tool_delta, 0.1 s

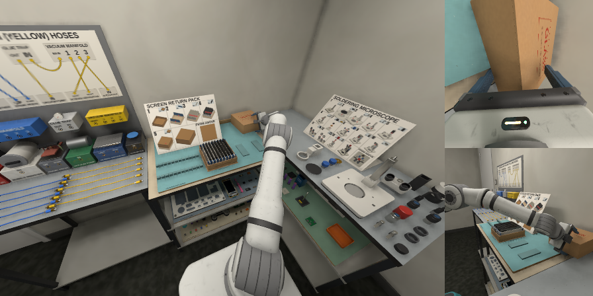R 240 563 957, -33 59 74, -25 -81 53, 110. Base. Head -22 40. Camera 624, 0 64 77, 100 0 0

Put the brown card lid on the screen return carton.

R500499497494500501500 B500500500
